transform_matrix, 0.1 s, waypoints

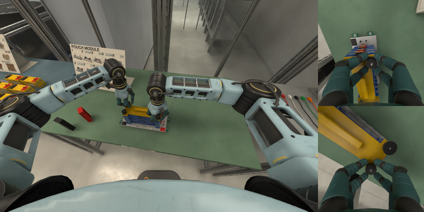R 402 6 140, 0 -1 -100, 46 -89 1, 12, tips 19 -14 131, 19 14 131, -19 14 131, -19 -14 131. L 491 178 139, 0 -1 -100, 96 -28 0, 12, tips 19 14 131, 19 -14 131, -19 -14 131, -19 14 131. Base. Head 0 54. Camera 127 1 621, 58 0 -82, 0 -100 0
right matrix: 0.888 0.461 0.004 0.402 0.461 -0.888 -0.007 0.006 0.000 0.008 -1.000 0.140; gripper: 0.012; thumb: 0.019 -0.014 0.131; index: 0.019 0.014 0.131; middle: -0.019 0.014 0.131; ring: -0.019 -0.014 0.131
left matrix: 0.279 0.960 -0.003 0.491 0.960 -0.279 -0.005 0.178 -0.006 -0.001 -1.000 0.139; gripper: 0.012; thumb: 0.019 0.014 0.131; index: 0.019 -0.014 0.131; middle: -0.019 -0.014 0.131; ring: -0.019 0.014 0.131
base: 0.000 0.000 0.000
head: 0.002 0.950

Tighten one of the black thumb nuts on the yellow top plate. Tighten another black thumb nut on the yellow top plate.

right matrix: 0.199 0.980 0.008 0.402 0.980 -0.199 -0.002 0.007 -0.001 0.008 -1.000 0.140
left matrix: -0.580 0.815 -0.002 0.490 0.815 0.580 -0.004 0.177 -0.002 -0.004 -1.000 0.138
head: 0.013 0.947
